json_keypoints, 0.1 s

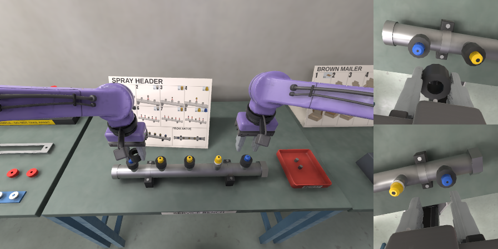R 456 -187 195, -1 -1 -100, -1 -100 1, 40. L 431 158 182, 0 -1 -100, 0 -100 1, 36. Base. Head 0 46. Camera 131 0 624, 70 0 -72, 0 -100 0
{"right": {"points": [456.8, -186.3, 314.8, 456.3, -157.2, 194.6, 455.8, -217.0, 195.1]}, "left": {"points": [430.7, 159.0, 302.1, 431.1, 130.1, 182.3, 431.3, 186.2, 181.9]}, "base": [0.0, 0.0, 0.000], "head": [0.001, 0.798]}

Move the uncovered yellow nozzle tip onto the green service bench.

{"right": {"points": [456.6, -132.3, 310.7, 456.3, -102.3, 190.7, 455.9, -162.1, 190.7]}, "left": {"points": [427.3, 197.9, 302.0, 427.3, 188.1, 182.0, 427.4, 208.1, 182.0]}, "base": [-0.1, 0.0, 0.000]}
